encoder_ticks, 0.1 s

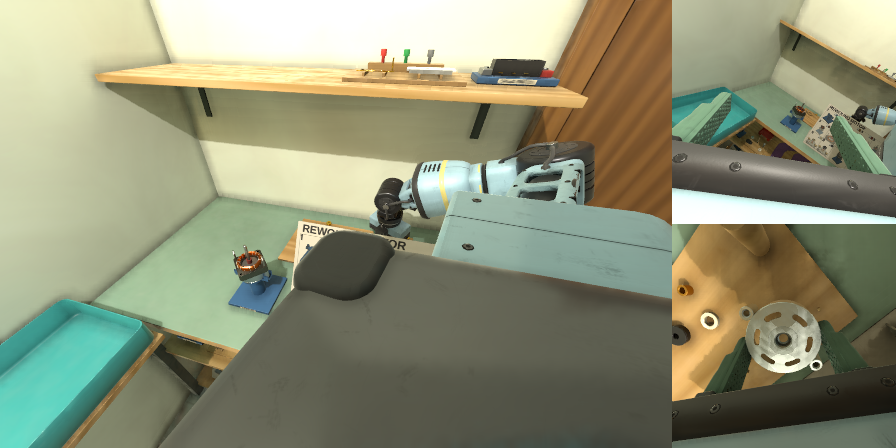R joints 95 108 -109 108 -106 67 113, 208 -635 95, -5 -15 -99, -95 31 0, 73. L joints 3 43 65 137 -56 75 -7, 273 349 471, 62 -78 -7, -75 -62 21, 110. Torso joints 495. Base. Head -61 39. Camera 85 -75 631, 38 -68 -63, -87 -49 0
3130,3282,806,3278,844,2814,3329,73,2087,2534,2785,3611,1414,2903,1970,110,495,0,0,2048,1355,2489

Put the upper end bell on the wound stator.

3136,3228,868,3251,868,2866,3261,63,2086,2533,2785,3610,1414,2904,1969,110,495,0,0,2048,1355,2489
